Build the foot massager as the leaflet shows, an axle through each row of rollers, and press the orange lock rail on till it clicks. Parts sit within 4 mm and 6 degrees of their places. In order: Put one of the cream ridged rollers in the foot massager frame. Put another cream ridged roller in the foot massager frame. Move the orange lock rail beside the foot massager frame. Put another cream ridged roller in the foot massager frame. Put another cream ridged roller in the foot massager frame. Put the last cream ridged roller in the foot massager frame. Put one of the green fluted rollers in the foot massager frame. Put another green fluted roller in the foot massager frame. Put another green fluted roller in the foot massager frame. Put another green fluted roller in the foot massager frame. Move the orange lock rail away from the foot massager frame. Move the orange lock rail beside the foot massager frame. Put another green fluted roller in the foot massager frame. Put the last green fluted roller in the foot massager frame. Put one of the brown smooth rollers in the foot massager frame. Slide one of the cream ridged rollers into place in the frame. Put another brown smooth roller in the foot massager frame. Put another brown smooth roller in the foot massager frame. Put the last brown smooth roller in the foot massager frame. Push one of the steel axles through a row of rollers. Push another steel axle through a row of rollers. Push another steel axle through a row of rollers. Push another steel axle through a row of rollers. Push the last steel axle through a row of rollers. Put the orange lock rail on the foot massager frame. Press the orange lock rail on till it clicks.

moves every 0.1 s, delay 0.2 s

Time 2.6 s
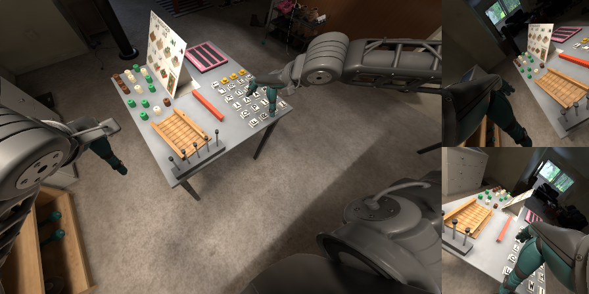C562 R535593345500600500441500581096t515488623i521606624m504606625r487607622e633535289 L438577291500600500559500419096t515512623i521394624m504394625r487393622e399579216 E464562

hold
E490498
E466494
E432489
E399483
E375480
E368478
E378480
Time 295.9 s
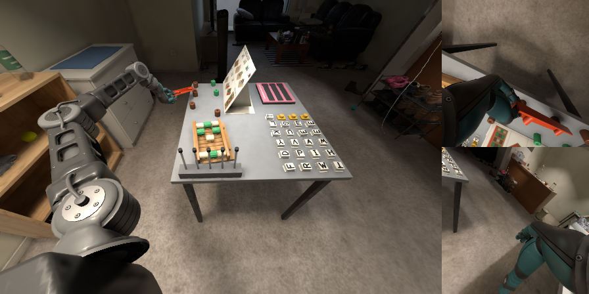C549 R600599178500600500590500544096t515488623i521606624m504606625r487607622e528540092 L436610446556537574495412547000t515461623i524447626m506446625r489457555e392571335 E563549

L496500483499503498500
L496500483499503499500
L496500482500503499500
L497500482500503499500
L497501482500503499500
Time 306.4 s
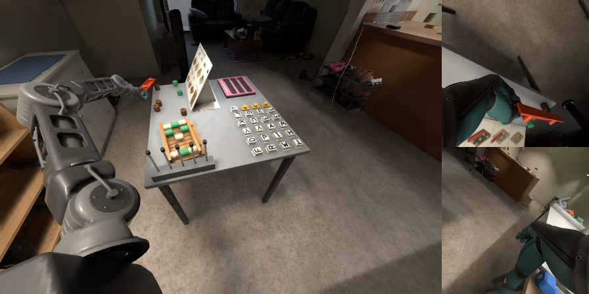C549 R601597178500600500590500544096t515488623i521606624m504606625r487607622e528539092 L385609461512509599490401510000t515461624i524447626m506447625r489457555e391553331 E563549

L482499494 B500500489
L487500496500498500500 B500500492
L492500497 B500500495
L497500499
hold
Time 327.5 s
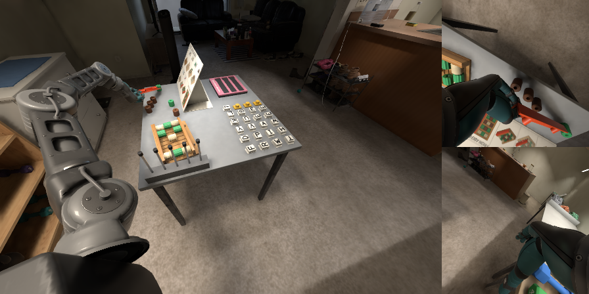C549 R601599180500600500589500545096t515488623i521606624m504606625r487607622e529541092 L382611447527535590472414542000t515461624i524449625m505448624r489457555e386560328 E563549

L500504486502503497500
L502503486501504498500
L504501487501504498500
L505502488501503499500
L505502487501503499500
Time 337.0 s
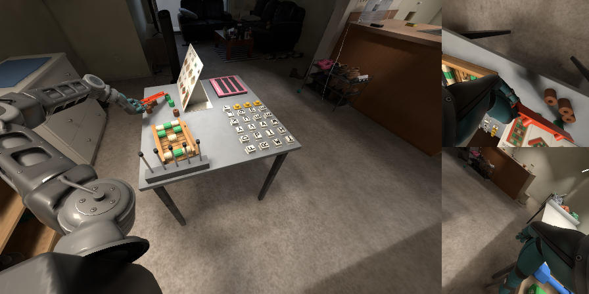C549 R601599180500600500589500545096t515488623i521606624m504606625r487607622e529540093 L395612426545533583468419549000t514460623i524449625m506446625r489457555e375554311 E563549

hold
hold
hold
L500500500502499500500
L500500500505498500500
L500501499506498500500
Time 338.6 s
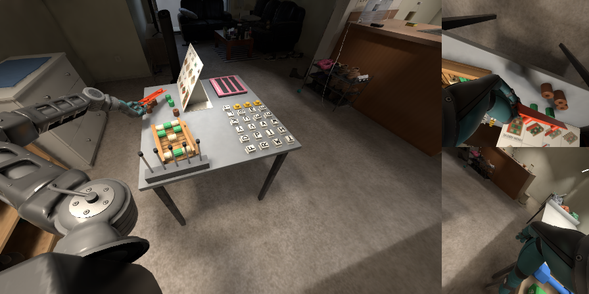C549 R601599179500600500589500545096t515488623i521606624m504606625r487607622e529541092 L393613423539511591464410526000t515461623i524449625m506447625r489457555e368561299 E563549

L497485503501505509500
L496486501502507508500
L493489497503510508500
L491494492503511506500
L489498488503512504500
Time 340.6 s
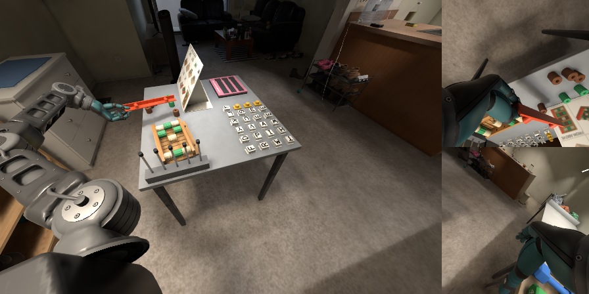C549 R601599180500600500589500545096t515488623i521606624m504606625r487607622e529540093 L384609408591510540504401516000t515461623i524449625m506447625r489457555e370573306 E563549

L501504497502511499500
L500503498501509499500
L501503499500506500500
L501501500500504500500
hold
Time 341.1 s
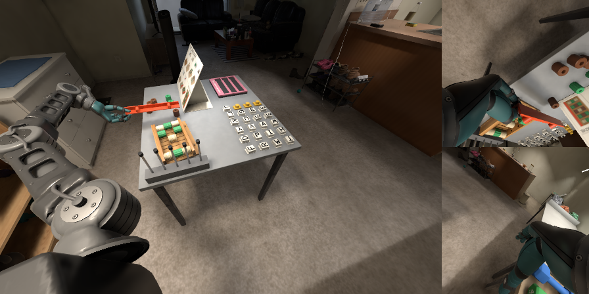C549 R601599180500600500589500545096t515488623i521606624m504606625r487607622e529540093 L384611406598509520507401512000t515461623i524449625m506447625r489457555e375575315 E563549

L500500500
hold
hold
L503500501 B500500501
L506500503 B500500504
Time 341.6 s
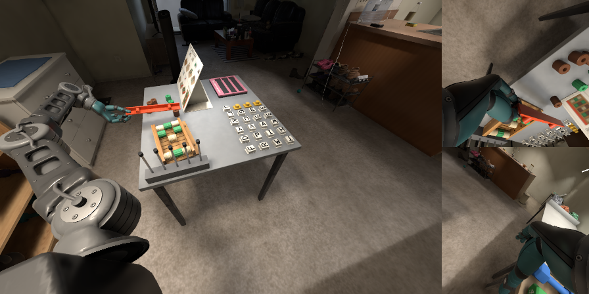C549 R601599180500600500589500545096t515488623i521606624m504606625r487607622e529540093 L385612406598509517507401512000t515461623i524449625m506447625r489457555e376575317 E563549

L510500504500501500500 B500500507
L513500506500502500500 B500500510
L517499508500503500500 B500500513
L521499509500503499500 B500500516
L524500509501503499500 B500500518
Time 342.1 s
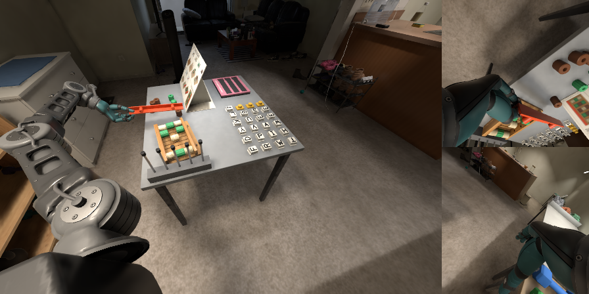C549 R601599181500600500589500545096t515488623i521606624m504606625r487607622e529540093 L388612407598510515508401512000t515461623i524449625m506447625r489457555e377575318 E563549

L527500510501504500500 B500500519
L529500510500504500500 B500500521
L531500511500505500500 B500500523
L532500511500505500500 B500500524
L533500510500505500500 B500500524
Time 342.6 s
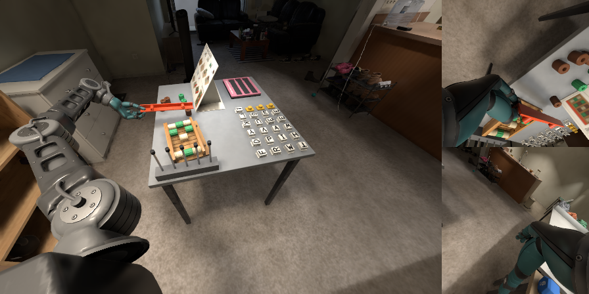C549 R602600184500600500588500547096t515488623i521606624m504606625r487607622e531542094 L398613411599509510508401512000t515461623i524449625m506447625r489457555e378577321 E563549

L533500509500504499500 B500500524
L533500509500504499500 B500500524
L533500508500505500500 B500500524
L532499508500505500500 B500500523
L530499507500504500500 B500500522
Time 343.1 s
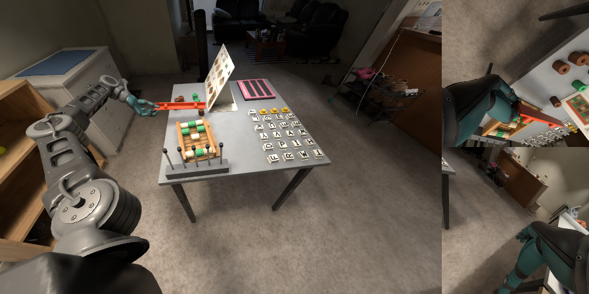C549 R606595179500600500588500547096t515488623i521606624m504606625r487607622e535537090 L419608411600509502509401511000t515461623i524449625m506447625r489457555e387572323 E563549

L528500506500503500500 B500500520
L525500504500503500500 B500500518
L522500504500503499500 B500500516
L519500503500503499500 B500500514
L515500503 B500500511
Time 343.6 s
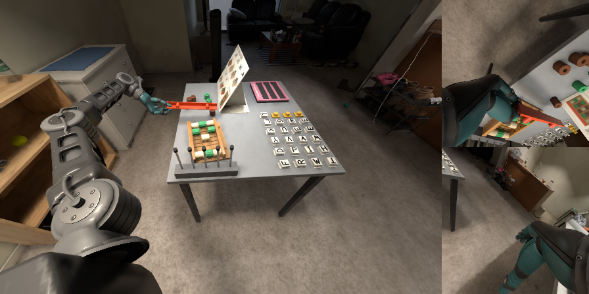C549 R602599182500600500589500546096t515488623i521606624m504606625r487607622e532541094 L432612418599509494510401511000t515461623i524449625m506447625r489457555e389576332 E563549

L511499501500502500500 B500500508
L506499501 B500500504
Lt507466481m499516489
L501500500
hold
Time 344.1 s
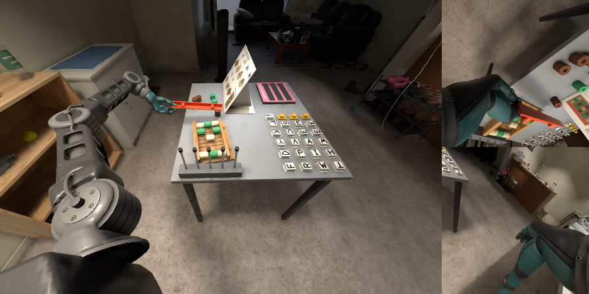C549 R601598178500600500590500544096t515488623i521606624m504606625r487607622e528540092 L442611420599509488510401510000t515461623i524449625m506447625r489457555e394575336 E563549

hold
Lt506465481m499514492
hold
hold
L500502500502500500500
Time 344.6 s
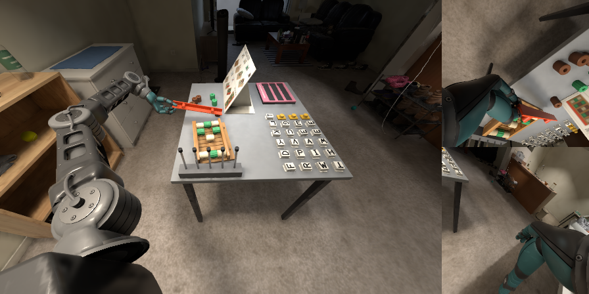C549 R601598178500600500590500544096t515488623i521606624m504606625r487607622e528540092 L442611420599509488510401510000t515462624i524449625m506448624r489457555e394575336 E563549

L500505500505499500500
L500507499507498499500
L500508499507498499500
L500509499507499499500
L501508499507499500500
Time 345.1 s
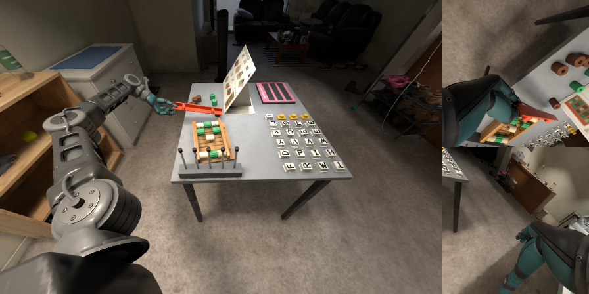C549 R601598178500600500590500544096t515488623i521606624m504606625r487607622e528540092 L442613420599509491510401503000t515462624i524449625m506448624r489457555e391575334 E563549

L500508499507498500500
L500509498507498500500
L499509499507499499500
L500507500506500499500
L499507500505500500500
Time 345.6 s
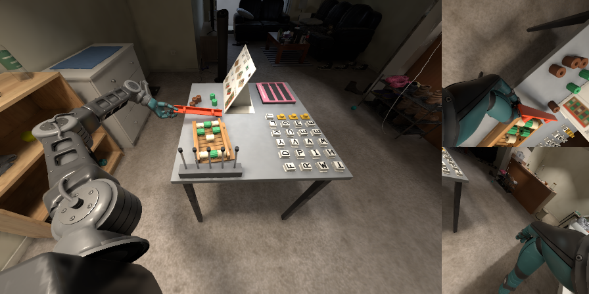C549 R601598178500600500590500544096t515488623i521606624m504606625r487607622e528540092 L443618419599510494510401491000t515462624i524449625m506448624r489457555e387577330 E563549

L499506500505500500500
L499506500505500500500
L500506500504501499500
L500506501504501499500
L500505501505501500500
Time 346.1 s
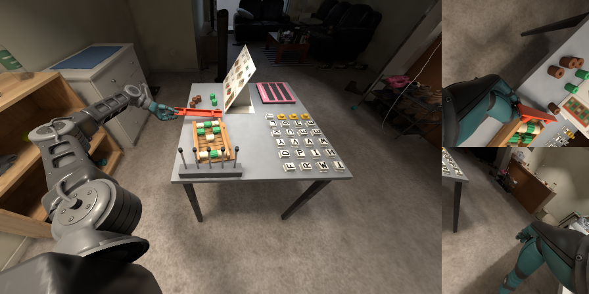C549 R601598178500600500590500544096t515488623i521606624m504606625r487607622e528540092 L442621419599510495509402482000t515462624i524449625m506448624r489457555e385579327 E563549

L499505500505500500500
L499506500504500500500
L500506501504501499500
L501505502505501499500
L501505501505500500500
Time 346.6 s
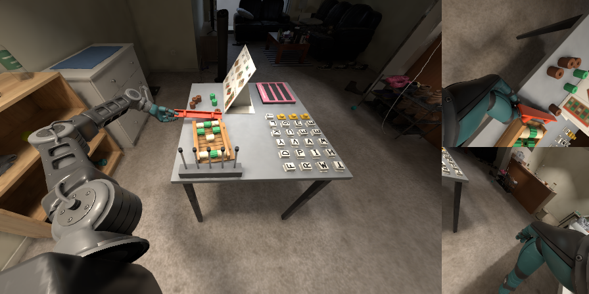C549 R600598178500600500590500544096t515488623i521606624m504606625r487607622e528540092 L442625419599510494508404475000t515462624i524449625m506448624r489457555e384580326 E563549

L500505500505500500500
L499504500506501500500
L499503500507501500500t505464481m499513493
L500503500507500501500
L501503499507500501500
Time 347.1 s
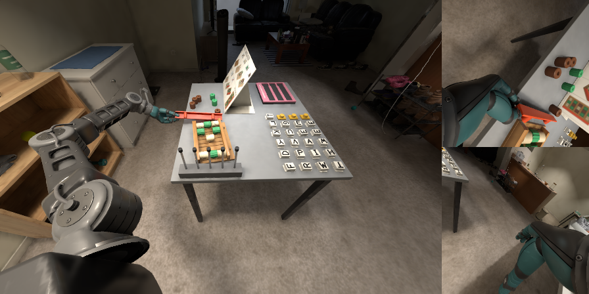C549 R601598178500600500590500544096t515488623i521606624m504606625r487607622e528540092 L442627420599511494508407464000t515461624i524449625m506448624r489457555e383583324 E563549

L500503499507501500500t506464480i494520489m501514492
L499502500508501500500
L499502500508501500500
L499502500507500501500
L500503500507500501500m499513493
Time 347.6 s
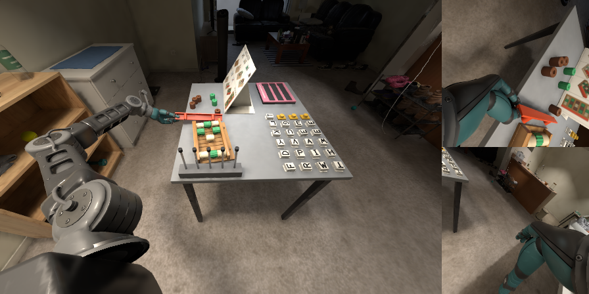C549 R601598178500600500590500544096t515488623i521606624m504606625r487607622e528540092 L442628420599512494508412453000t514462624i524450625m506448624r489457555e381585322 E563549

L500502500509500500500
L500502499509501500500
L500502499509501501500
L500502500509501501500
L500502500509500500500
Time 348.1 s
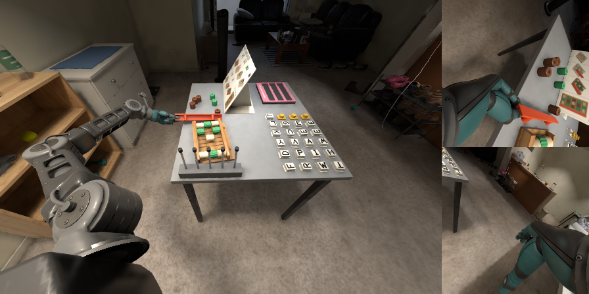C549 R600598178500600500590500544096t515488623i521606624m504606625r487607622e528540092 L442630419599514495509421440000t514462624i524450625m506448624r489457555e379588318 E563549

L500502499509500500500
L500502499509500500500
L500502498509501500500
L500501499509501501500
L499501499509500501500
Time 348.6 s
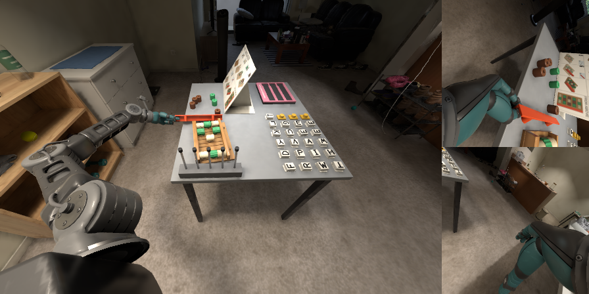C549 R601598178500600500590500544096t515488623i521606624m504606625r487607622e528540092 L442631419599515497508430429000t514462624i524450625m506448624r489457555e378591315 E563549

L499502499509500500500
L500502498509500500500
L500502498509501500500
L500501499509501500500
L499501499509500500500
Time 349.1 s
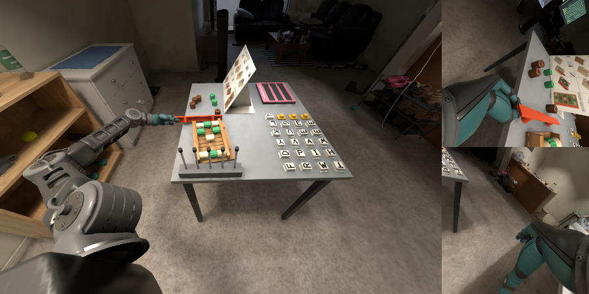C549 R601598178500600500590500544096t515488623i521606624m504606625r487607622e528540092 L442632418599517499509443418000t514462624i524450625m506448624r489457555e377597311 E563549

L500501499509500500500
L500502499510500500500
L500502499509501501500
L501502499509501501500i495519490
L500501499509500500500
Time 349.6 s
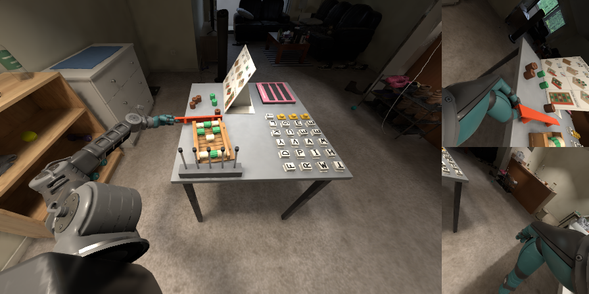C549 R601598178500600500590500544096t515488623i521606624m504606625r487607622e528540092 L442633418599517501508457410000t514462624i524450625m506448624r489457555e378603307 E563549

L500502499509500500500
L500502498509501500500
L500502498509501500500
L499502499509500500500
L500502499509500500500
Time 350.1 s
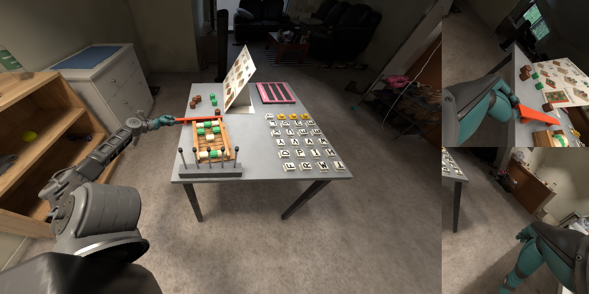C549 R601598178500600500590500544096t515488623i521606624m504606625r487607622e528540092 L442634417598517502507472404000t514462624i522449625m506448624r489457555e380610304 E563549

L500502499509500500500
L500501499509500500500
L500501499508500500500
L500501499507501500500
hold
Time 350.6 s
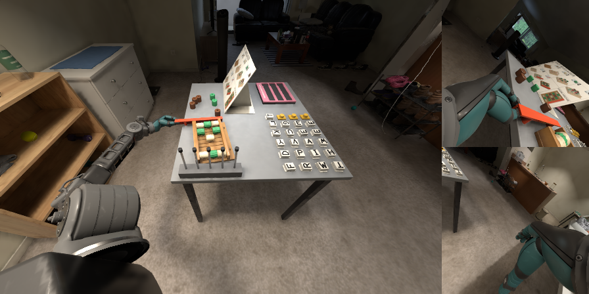C549 R601598178500600500590500544096t515488623i521606624m504606625r487607622e528540092 L442635417598517505507489401000t514461624i522449625m506448624r489457555e385620301 E563549

hold
hold
Lt505472487i497514493m499510494
Lt502490497i499505498m500504498
Lt500501500i501499500m500499500
Lt500503500i502498500m501496500
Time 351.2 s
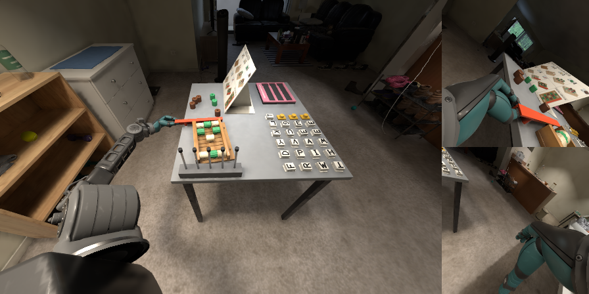C549 R601598178500600500590500544096t515488623i521606624m504606625r487607622e528540092 L442635417599517505506492400000t514461624i521449625m506448624r489457555e387621300 E563549

Lt500504500i501496500m500495500
hold
Lt500503500
hold
Lt501507500i500492500m500494501r500501503
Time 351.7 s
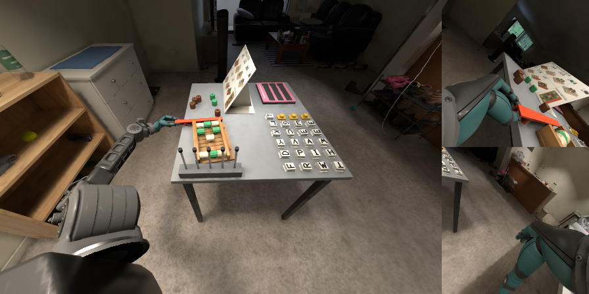C549 R601598178500600500590500544096t515488623i521606624m504606625r487607622e528540092 L442635417599516505506492400008t514467624i522444625m506442624r489457555e386621300 E563549

Lt501508500i501491500m500493501r501502506
Lt502508500m500493501r501503507
Lr500501506
L499501500t501504500i501495500m500494500r500500505
L494500499t500502500e497497499
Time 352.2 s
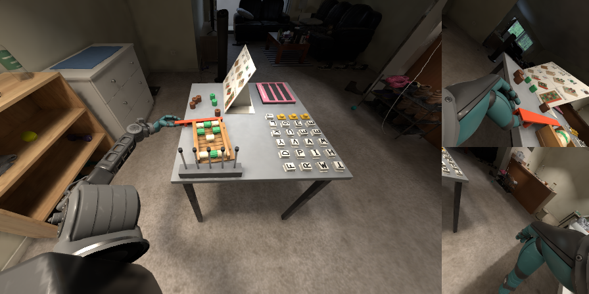C549 R601598178500600500590500544096t515488623i521606624m504606625r487607622e528540092 L442635417599516505506492400025t515475624i523435625m506435626r490460562e386621301 E563549

L488500498t500503501i501494500m500494500e494494498
L482499497t500502500i500496500e493493497
L479497497500499501500t500502500i500496500m500496500e492492496
L480493497500497502500i500497500e486484493
L483489497499494503500t500502500i500497500m500497500e480476490
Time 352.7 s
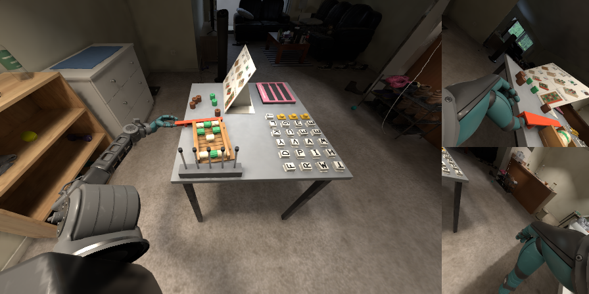C549 R600598178500600500590500544096t515488623i521606624m504606625r487607622e528540092 L436634416598517505506492400036t515479624i524428625m506428626r490459566e385620300 E563549

L488485498498491505500e477469489
L492483500497489506500t500503500i500497500m500498500e477465489
L496481500497489506500i500498500e479461491
L497481500497489506500t500502500i500498500m500498500
L497483500498491505500
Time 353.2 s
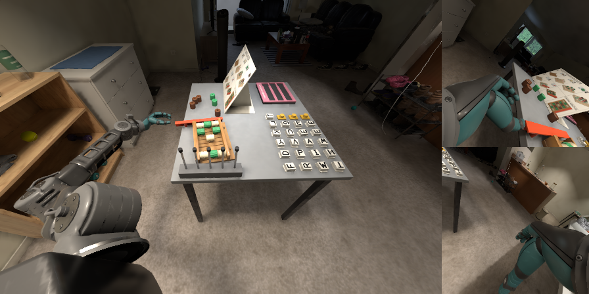C549 R601598178500600500590500544096t515488623i521606624m504606625r487607622e528540092 L429628416595525518521490403042t515482624i524424625m506424626r490459566e375607295 E563549

L498488500499493504500t500501500
L500493500
hold
L500500500500499500500
hold
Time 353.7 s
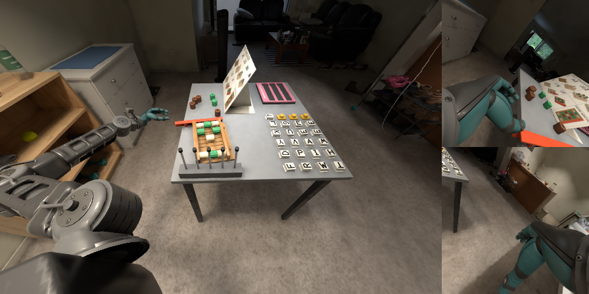C549 R601599178500600500590500544096t515488623i521606624m504606625r487607622e528540092 L428622416590532528533490406045t515483624i524423625m506423626r490459566e368589294 E563549

hold
hold
Lt500503501i499496501m500504498
Lt500512502i497486502m499520487
Lt500521500i495480500m499528471
Lt500524498i494479498m500528458
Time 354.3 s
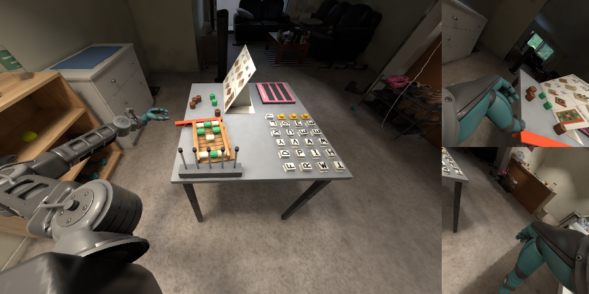C549 R601599178500600500590500544096t515488623i521606624m504606625r487607622e528540092 L428622416590532529534490406046t515484624i524422626m506423625r490459566e368589294 E563549

Lt500518497i494485496m501514464
Lm501505478
hold
hold
Lm500500499
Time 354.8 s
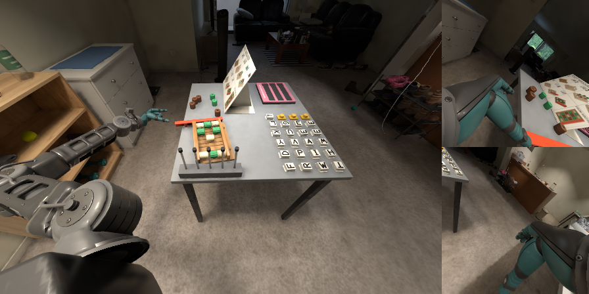C549 R601599178500600500590500544096t515488623i521606624m504606625r487607622e528540092 L428622416590532529534490406069t515512623i515398625m506456576r490459566e368589294 E563549

hold
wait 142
L505497503498502501500t501493502i500501500
L511494506496503503500t501487503i500507502m500500499r500500499
L519489511493504506500t501486501i500509500m500500499r500500501
L525488514491505508500t500489500i500506499m501500500
